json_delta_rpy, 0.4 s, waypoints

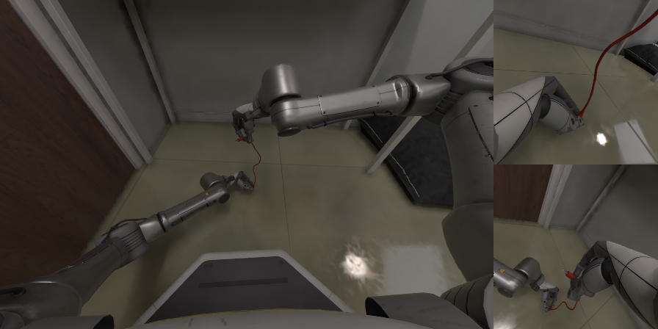R 576 -17 387, -1 3 -100, 83 56 0, 0, tips 18 42 122, 19 63 124, 7 48 70, -11 46 62. L 618 -54 36, -21 -73 -65, -98 17 13, 0, tips 17 -40 134, 17 -61 136, 7 -48 68, -11 -46 60. Base. Head -3 48. Camera 132 -4 754, 67 -3 -75, -5 -100 0

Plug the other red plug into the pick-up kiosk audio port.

{"right": {"position": {"x": -1.3, "y": -5.0, "z": -2.4}, "rotation": {"roll": 0.0, "pitch": 0.0, "yaw": 0.3}, "thumb": {"thumb_x": 0.0, "thumb_y": 5.9, "thumb_z": -2.6}, "index": {"index_x": 0.4, "index_y": -4.6, "index_z": -2.0}, "ring": {"ring_x": 0.0, "ring_y": 0.0, "ring_z": -0.1}}, "left": {"position": {"x": 0.2, "y": 0.6, "z": 4.3}, "rotation": {"roll": 0.5, "pitch": -0.5, "yaw": -0.5}, "thumb": {"thumb_x": 6.5, "thumb_y": -19.8, "thumb_z": -7.9}, "index": {"index_x": 3.4, "index_y": 20.2, "index_z": -8.1}, "middle": {"middle_x": 0.0, "middle_y": 0.4, "middle_z": 0.3}, "ring": {"ring_x": 0.0, "ring_y": 0.0, "ring_z": -0.1}}, "base": {"forward": -0.2, "left": 0.0, "turn_left": 0.0}}
